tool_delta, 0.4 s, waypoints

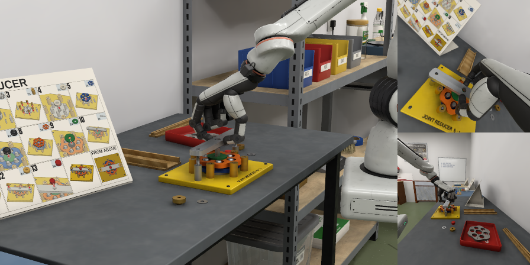R 48 422 1596, -1 100 -3, -86 0 50, 16, tips 24 39 154, 25 89 156, 9 64 89, -15 61 79, -31 59 72. Base. Camera 501, 0 24 97, 100 0 0

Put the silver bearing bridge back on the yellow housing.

R500500509500500500485t501510497i502492497m500500500r500500500l501500500 B500499500
